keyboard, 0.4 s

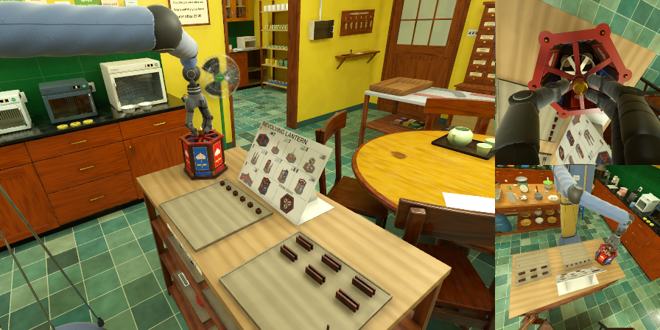R -246 463 1293, 2 100 2, 64 -3 77, 31, tips 0 -27 177, 15 26 178, -15 26 178. Base. Camera 679, -2 45 89, 100 5 0

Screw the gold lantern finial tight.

> d3 w1 k1 q40
